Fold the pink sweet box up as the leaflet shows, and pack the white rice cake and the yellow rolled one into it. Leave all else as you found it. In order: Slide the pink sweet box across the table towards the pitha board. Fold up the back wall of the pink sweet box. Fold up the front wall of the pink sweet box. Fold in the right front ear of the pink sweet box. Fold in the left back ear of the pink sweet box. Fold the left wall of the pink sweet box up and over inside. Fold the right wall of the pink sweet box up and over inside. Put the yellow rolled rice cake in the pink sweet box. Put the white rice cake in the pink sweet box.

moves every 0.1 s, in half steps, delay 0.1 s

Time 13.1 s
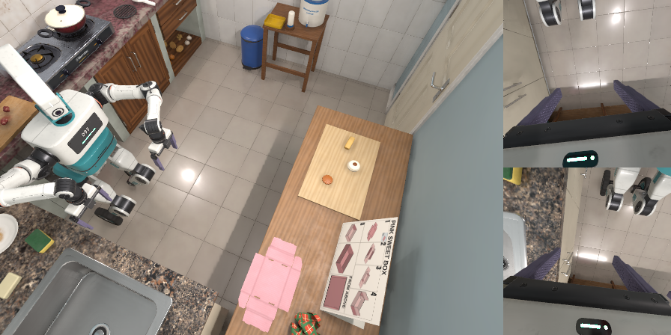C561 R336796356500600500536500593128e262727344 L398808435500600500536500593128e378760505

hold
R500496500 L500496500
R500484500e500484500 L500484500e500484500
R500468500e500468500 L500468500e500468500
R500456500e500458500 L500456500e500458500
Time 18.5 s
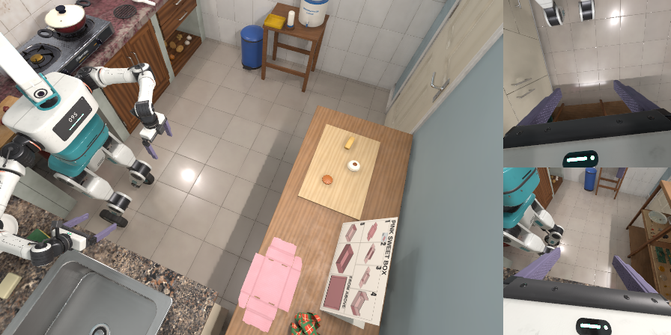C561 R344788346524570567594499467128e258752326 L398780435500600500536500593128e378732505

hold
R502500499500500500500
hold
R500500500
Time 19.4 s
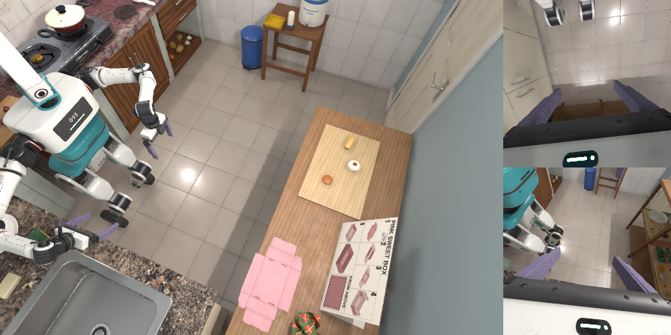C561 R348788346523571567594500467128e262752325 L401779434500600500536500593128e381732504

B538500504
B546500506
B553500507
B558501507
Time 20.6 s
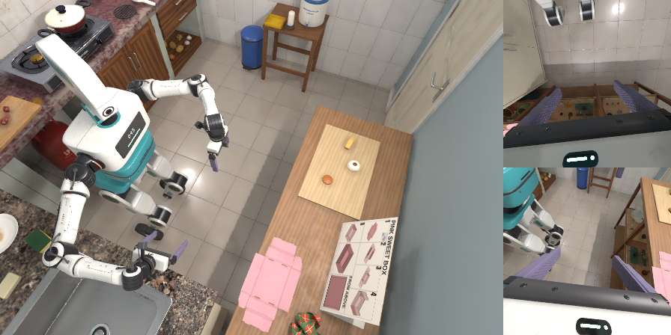C561 R427788326519571568596500473128e343752300 L474780417500600500530500596128e450732486

B544500505
B536500504
B527501503
B518500502
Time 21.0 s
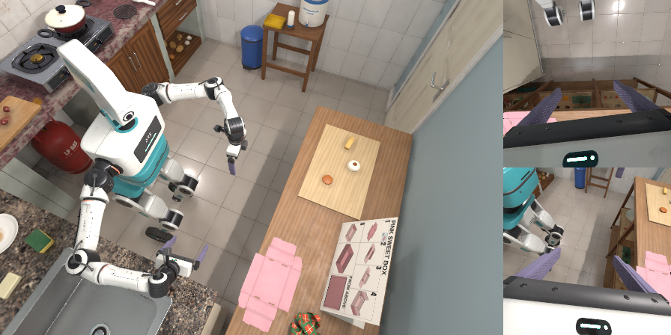C561 R444789322518571568597500475128e360752295 L491780414500600500528500596128e465732482

B508500501
B505500500
B511500498
B522500495
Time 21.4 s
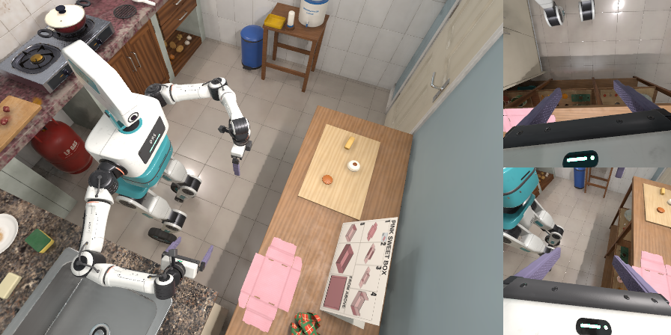C561 R447788321518571568597500474128e364752294 L494779413500600500529500596128e469732481

B533500493
B542500492
B549499490
B555499489
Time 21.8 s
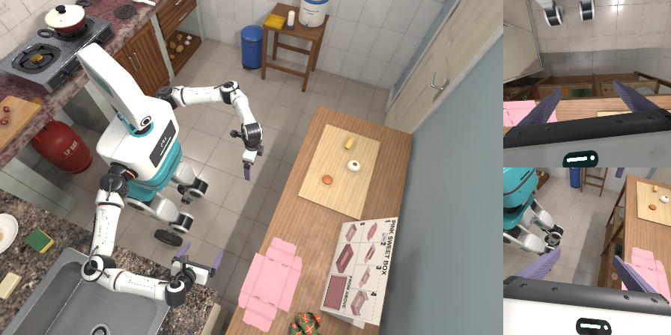C561 R462788314520571568596500472128e377752289 L510780405500600500531500595128e487732473

B560499488
B564500487
B566499486
B567499485
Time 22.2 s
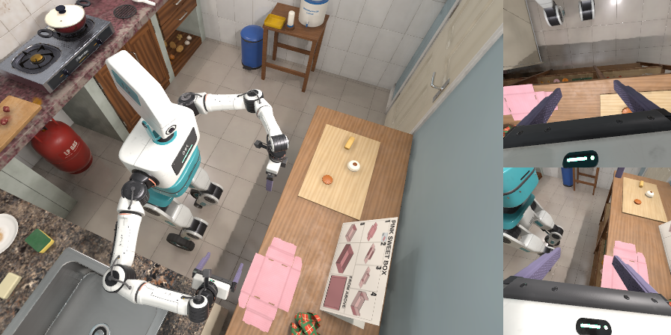C561 R483788301523571567595500468128e398752280 L536780390500600500535500594128e515732460

B566499486
B564499487
B560499488
B555500488
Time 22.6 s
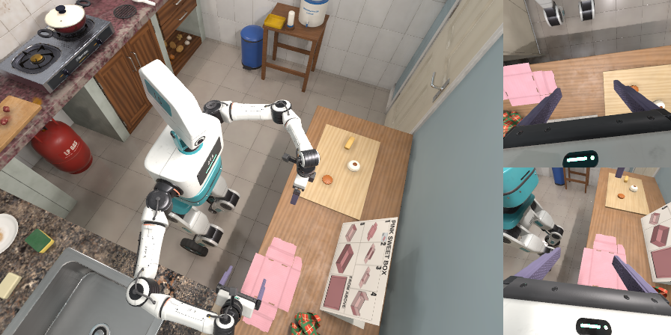C561 R505788288525571566593500464128e419752270 L561780375500600500538500592128e543732445

B549500489
B542500491
B533500493
B523500495
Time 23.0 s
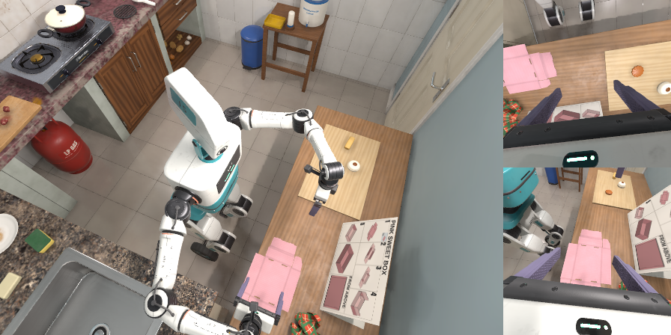C561 R519789278527571565592500462128e432752263 L578780363500600500541500591128e561732434

B514500497
hold
hold
hold
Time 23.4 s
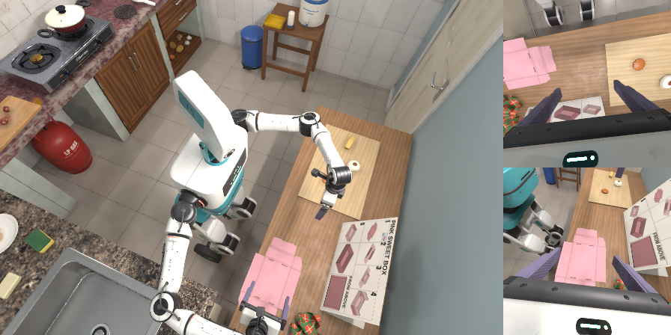C561 R522788276527571565592500461128e435752261 L580780361500600500542500591128e565732432

hold
hold
R502502499500500500496 L494504493500490500496e498492499
R501506498500500500487 L486510485500476500485e495484495
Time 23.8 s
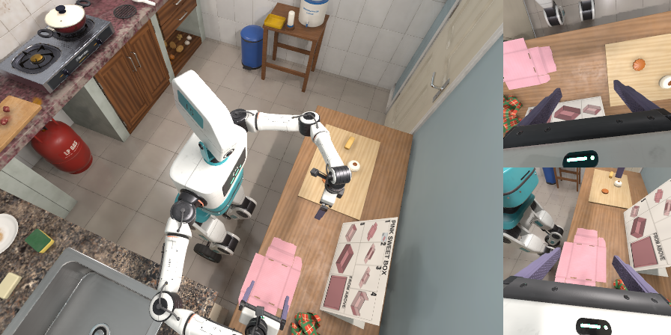C561 R522788277528571565592500461128e435752261 L580780361500600500539500592128e565732432

R503510495 L474516472500460500500e493490481
R504514493500500500477 L465522462500446500474e493500473
R506516492 L462526456500438500500
R507516494500500500490 L460528457500432500488
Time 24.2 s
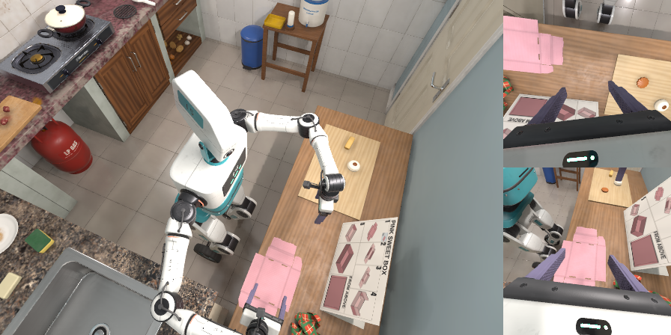C561 R523791275528571565592500461105e436753261 L573785353500600500502500600102e563731426

R507516494 L459530455500430500500
R506516492500500500489 L459528455498432501489
R506518492 L459528453498432501500
R506518492500500500490 L459528455500430500488
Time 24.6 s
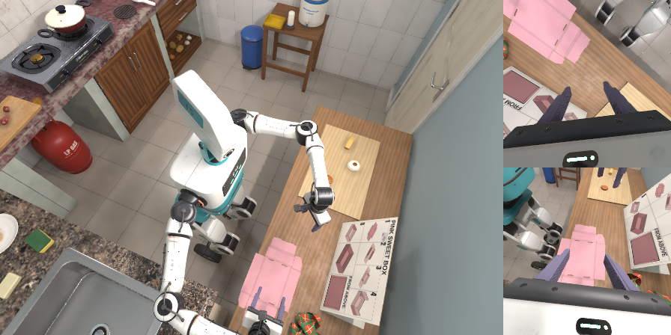C561 R524795274527571565592500461084e438754261 L564791343500600500451500587079e560732418

R506516492 L459528453500430500500
R506516492500500500490 L459528453498432501489
R506516492 L457528455498432501500
R506516492500500500490 L457530455499432502490
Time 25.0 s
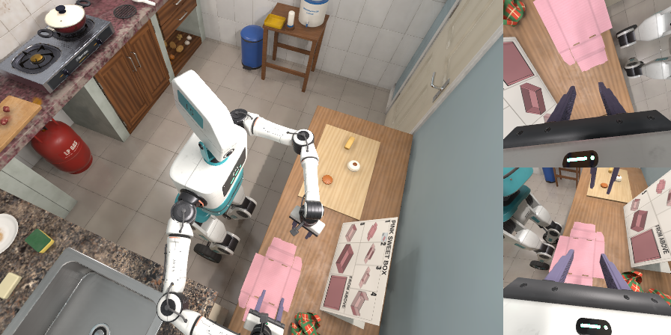C561 R525798272527570565592500461064e440755261 L555797333500600500414500550056e555734408

R506516492 L458532451496434507500
R507518494500500500489 L459536447493436514491
R509516494 L459542445491436521500
R508516492498502501490 L458544443488438526491
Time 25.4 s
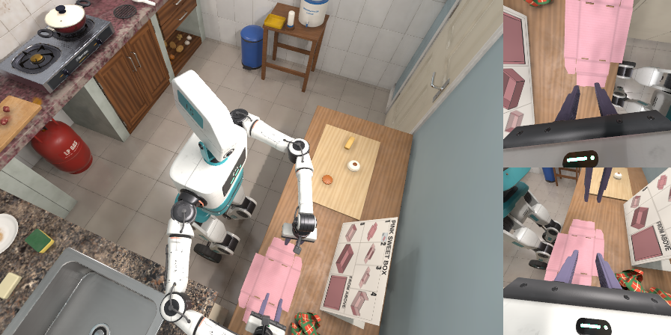C561 R527802270527570566592500462043e442756262 L545805322490599495400491503037e551740401

R506516492 L458544441484440527500
R506516492500500500490 L459544438482440527491
R506516492 L461544436483440529500
R507518494500500500490 L461544436485438529492
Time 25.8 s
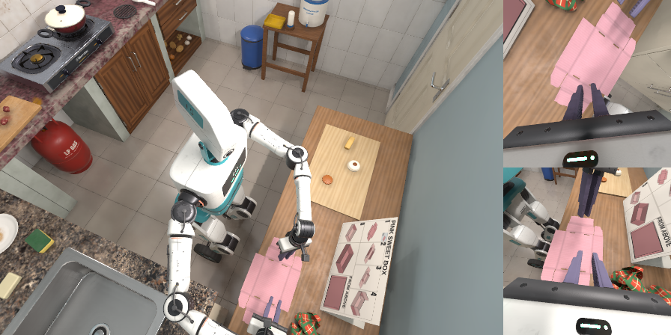C561 R528806269527571565592500461023e445758262 L536816308476594476414468461019e551750400

R507516494 L461542438485438529500
R506516492500500500494 L463542437482440527495
R506516492 L470540440484442527500
R506514492500500500495 L471536445486448524495
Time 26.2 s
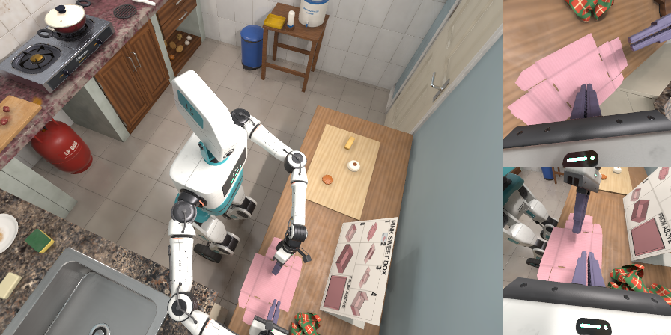C561 R530809267527571565592500461005e447759262 L528825295473585454448447433002e551760400

R505510495 L477528459489460520500
R501508498 L485518473491474513500
L495508487495486505500
hold
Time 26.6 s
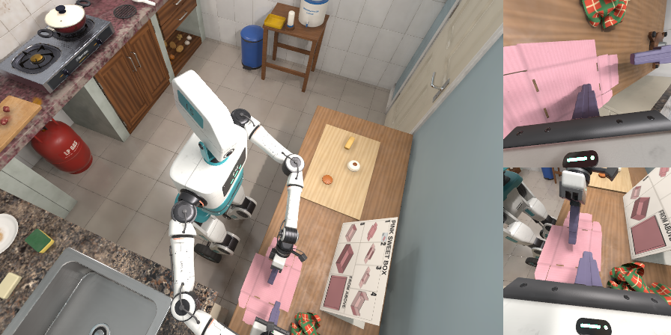C561 R530811266527570566592500461000e449760262 L525829288476579443470438427000e549764400

hold
hold
L501522498
L503542495
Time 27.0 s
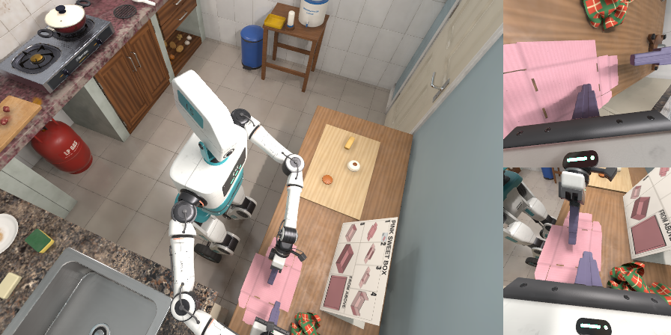C561 R530811266527571565592500461000e449760262 L525831288476579443469438427000e549765400

L501540498
L502526501
L503514510
R502502501 L508510523e517494516
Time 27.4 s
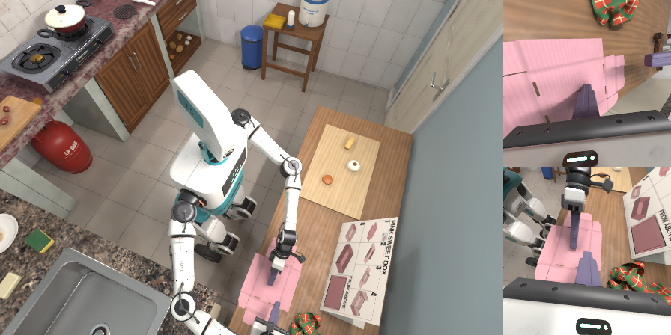C561 R530811266527571565592500461000e449760262 L525836288476578442470437428000e548769400

R514506515 L517510541
R528510536 L523510558
R542516557 L527510565
R554522571 L528510567
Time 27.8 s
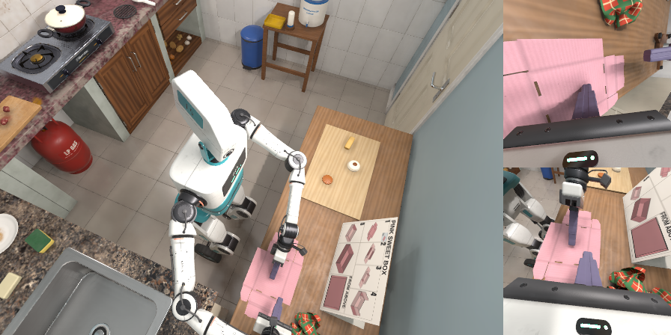C561 R536813274527571565592500461000e450761263 L529836298476578442470437428000e555767409

R558524578 L528510569
R558524580e531512508 L529510571
R558524578e536508509 L529510571
R559524576 L527510572
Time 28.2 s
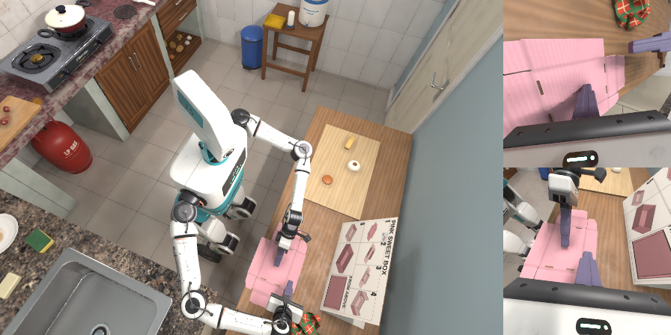C561 R549819291527571566592501462000e458764265 L534836311476578442470437428000e562765423

R559524576 L527510572
R558524578 L526510570
R558524578 L527510572
R558524578 L526510570
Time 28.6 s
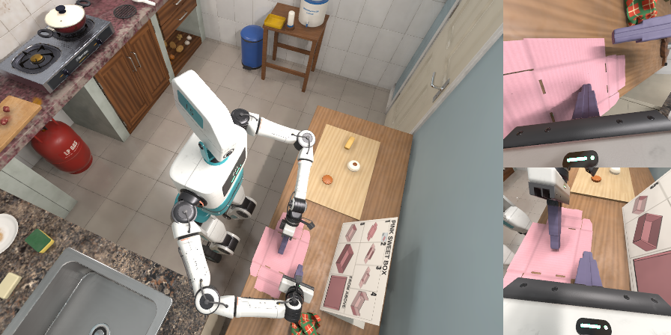C561 R561824308527571566592501462000e469768269 L540836325476578442470437429000e566765437

R559522578 L526510568
R557522576 L524510562
R547518560 L519510549
R531514541 L511510534
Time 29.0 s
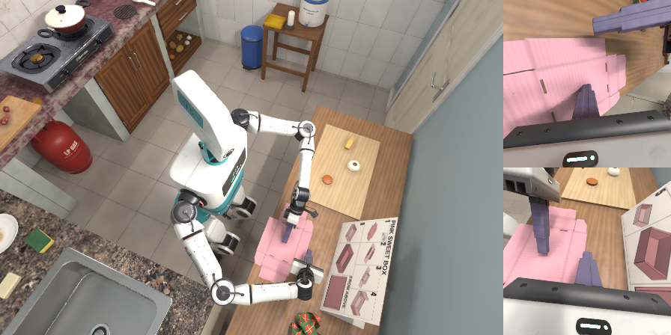C561 R573829324527571566592501462000e481771276 L545836337476578442470437428000e567764448

R518508520 L505510519
R506504507
hold
hold
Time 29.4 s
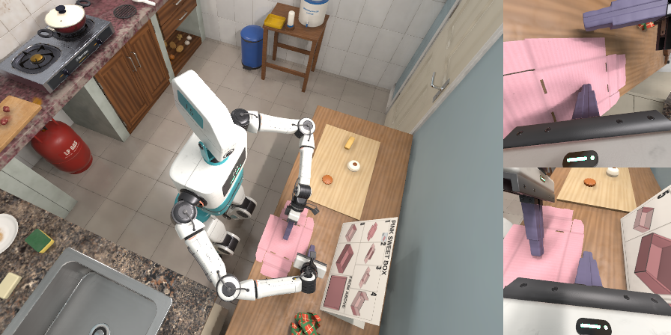C561 R575830327527571565592500461000e483772278 L545836339476578442470437428000e567764450

R501510496 L503520510
R500522494 L503530512
R501530496 L504538514
R502532499 L504542515
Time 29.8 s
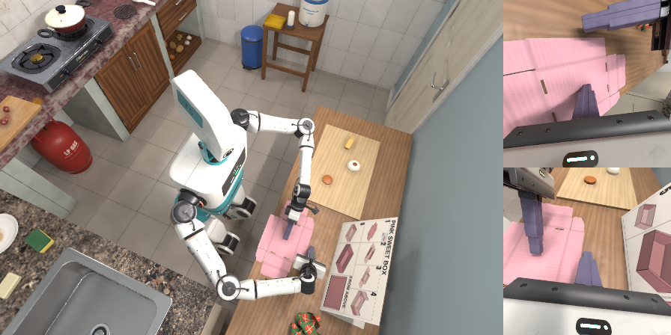C561 R575833326527571565592500461000e483774279 L545837339476577441470436430000e566765451

R500526500 L504542515
R498520501
R490512503
R481510507
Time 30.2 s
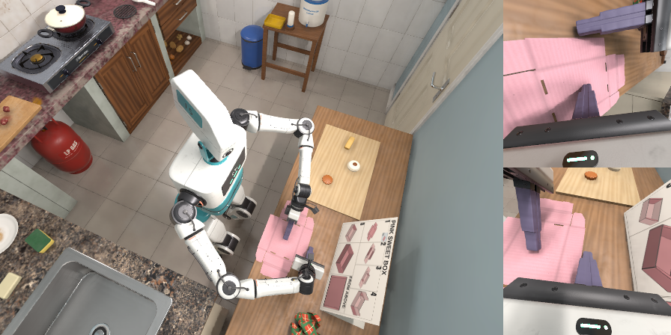C561 R575836327528570565592499461000e482775279 L545837339475576440470435430000e566766452

R477508508
R482506509
R480494509
R478480510 L506542515
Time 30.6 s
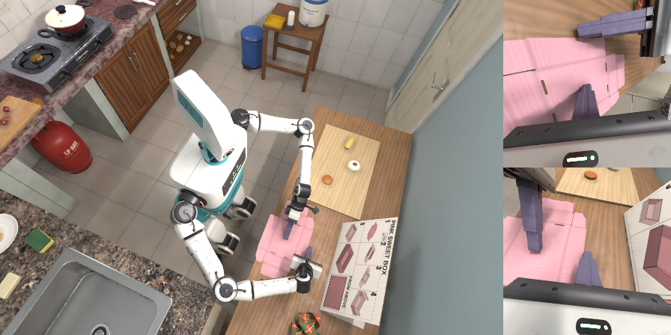C561 R574835327531570564591497459000e479775277 L545837339475576440470435430000e566766452

R474474511e492478486
R475476508502494506500 Le501498487
R500488477501490502500
R513514453501482504500
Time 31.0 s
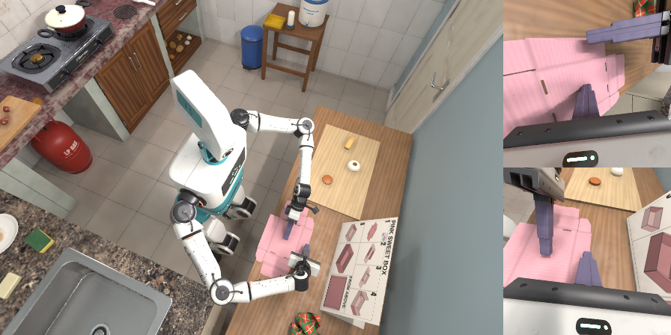C561 R570831326526571565593499463000e479771275 L545837339475576440470435430000e566765451

R506534445501476502500
R494538452500476500500
R487526472500486500500
R484508494
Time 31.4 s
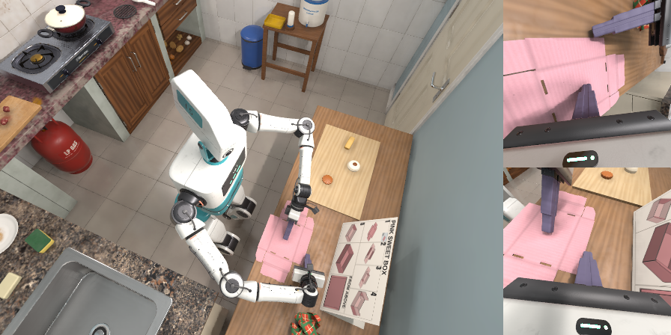C561 R570836318516570570598499478000e486773281 L545837339475576440470435430000e566765451

R483500496
R487490499
R491480504
R491474504
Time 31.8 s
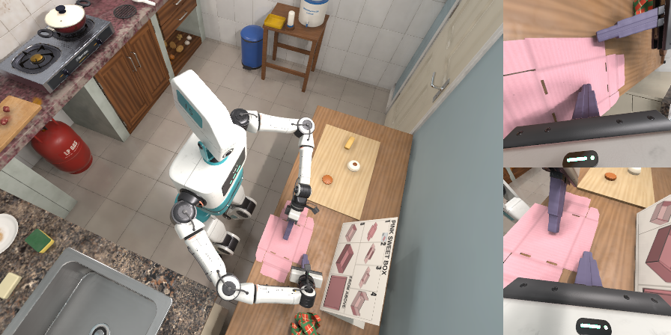C561 R566833318516571569598499478000e482772278 L545837339475576440470435430000e567765451

R485474506
R481478507
R478482510
R474486511
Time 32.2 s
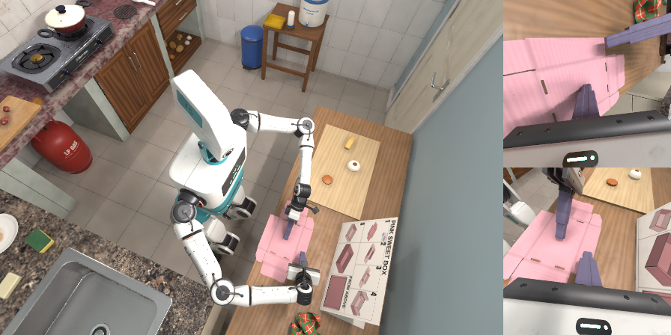C561 R562828320516571569598499478000e477770274 L545837339475576440470435430000e567765451

R470494512
R470504512
R472512511
R474518511
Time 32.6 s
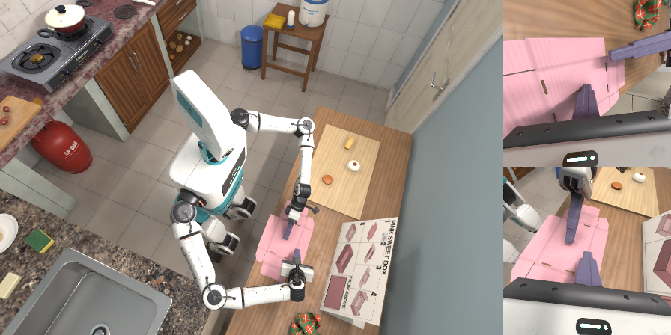C561 R555827323516571569598499478000e470770270 L545837339475576440470435430000e567765451

R478522510
R483522506
R493516504
R500506500
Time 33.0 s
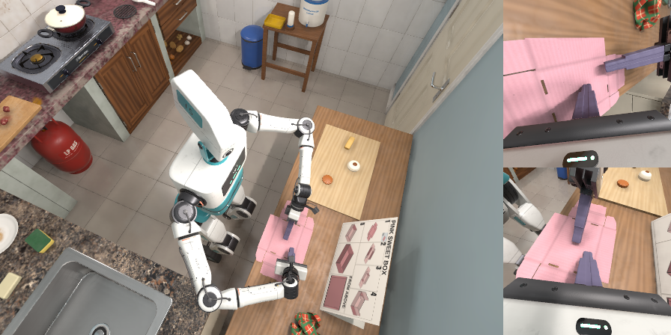C561 R551831325516571569598499478000e467771269 L545837339475576440470435430000e567765451

hold
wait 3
R503504497
hold
R504504499
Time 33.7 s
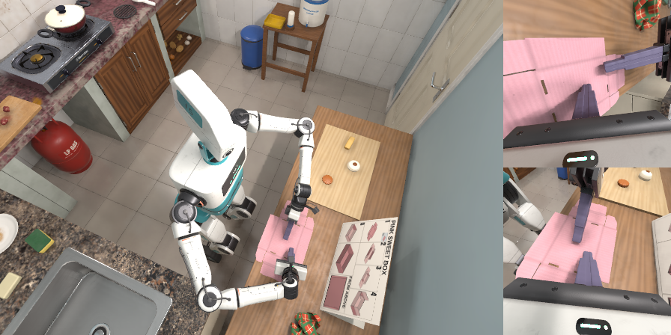C561 R551831324516571569598500478000e467771270 L545837339475576440470435430000e567765451

hold
hold
R523500494
R546498488
R572500483
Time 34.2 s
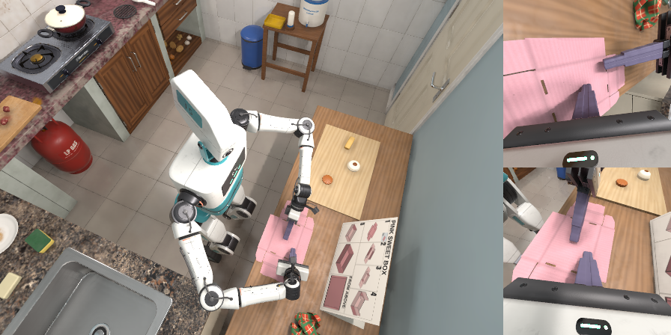C561 R556831323516571569598500478000e472772272 L545837339475576440470435430000e566765451

R588506479
R578510482
R557514487
R530524494
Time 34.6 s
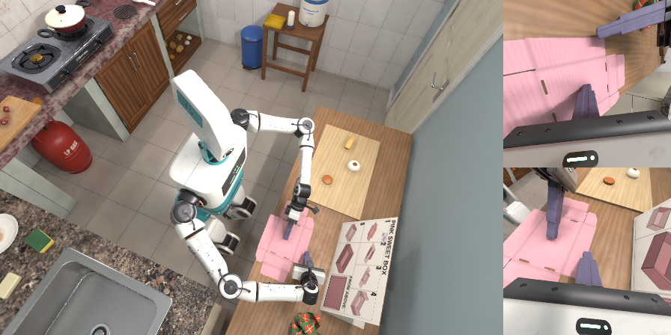C561 R571832320515570569598500478000e488772282 L545837339475576440470435430000e567765451

R510530497
R501528498
R500518500
R491510504
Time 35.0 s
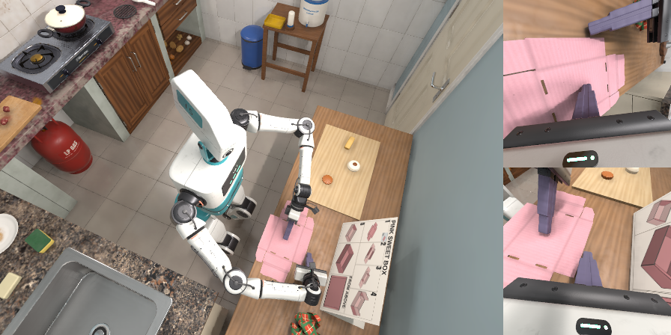C561 R572836320516571569598499478000e489774284 L545837339475576440470435430000e567765451

R481510507
R483510506
hold
hold
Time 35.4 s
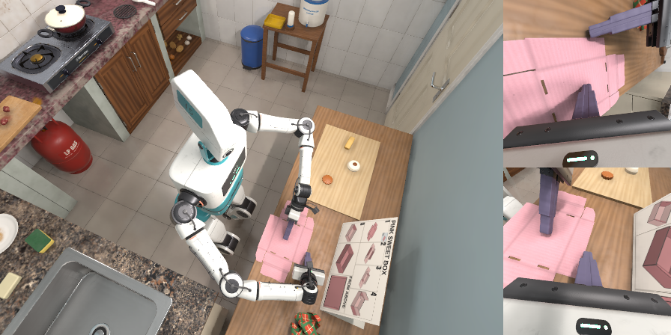C561 R571836320518571569597498477000e486774281 L545837339475576440470435430000e567765451

R491504504
R489498505
R489490505
R489486505
R484482508
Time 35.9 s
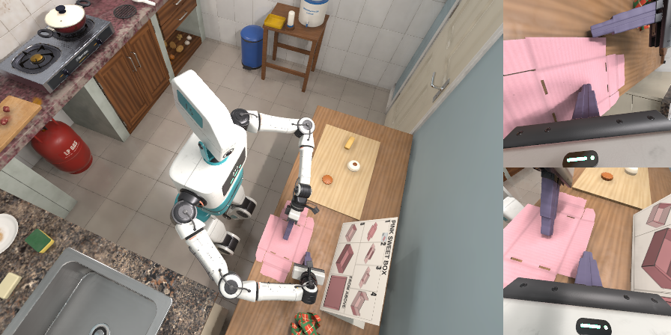C561 R570834320518571568597498477000e485773280 L545837339475576440470435430000e567765451

R480482509
R482488509
hold
hold
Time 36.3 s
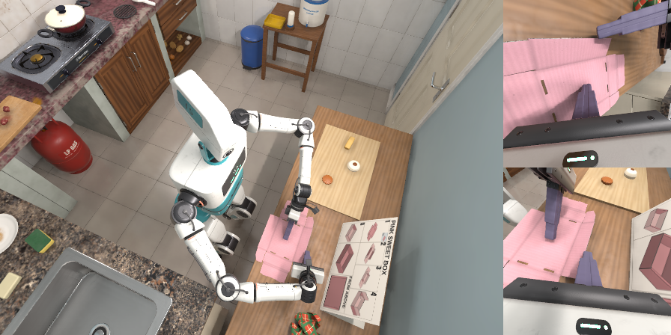C561 R569831321518571568597497477000e483772278 L545837339475576440470435430000e567765451

hold
R498512494
R506520484
R506532476
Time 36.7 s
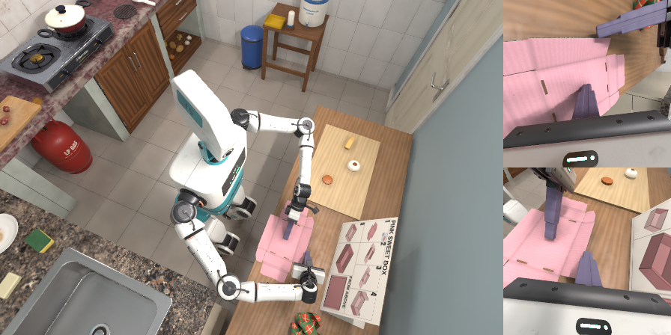C561 R570832320517571569597499478000e485772280 L545837339475576440470435430000e566765451

R500538477
R494526491
R488508501
R485498504
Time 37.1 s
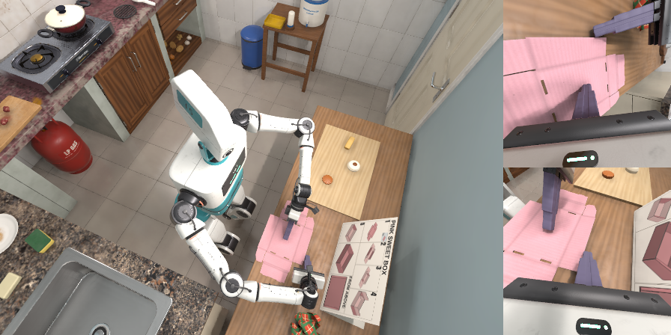C561 R569836317517570569597498477000e485774281 L545837339475576440470435430000e566765451

R483488505
R481482507
R477480508
R473478509e480482480
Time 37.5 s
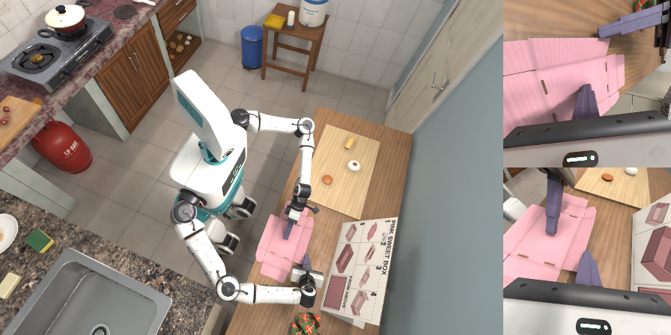C561 R568832318518571568597498476000e482772277 L545837339475576440470435430000e567765451

R468478512
R464484513
R460492514
R460500514
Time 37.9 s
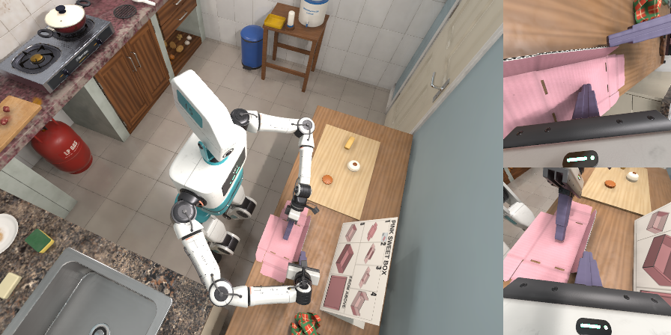C561 R562826320518571569597498477000e475770273 L545837339475576440470435430000e566765451

R460510514
R462518514
R466524513
R472530511
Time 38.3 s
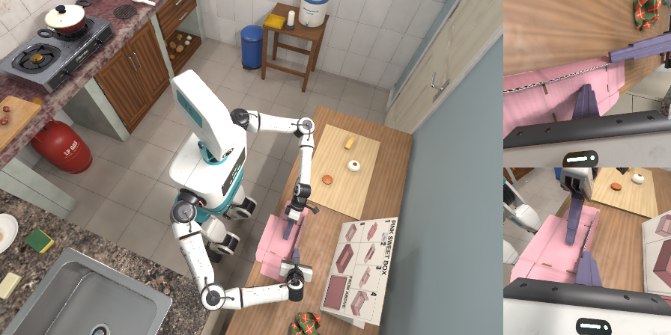C561 R554828323517570569597499477000e469770270 L545837339475576440470435430000e566765451

R477528508
R483504506
R483476506499500504500
R469464514501508504500
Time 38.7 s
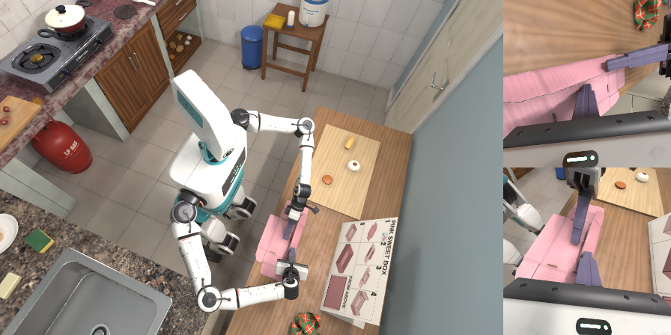C561 R551827324517571569597499477000e466770268 L545837339475576440470435430000e567765451

R458468519501518502500
R448486524501526502500
R441502528501530502500
R437508529502532501500
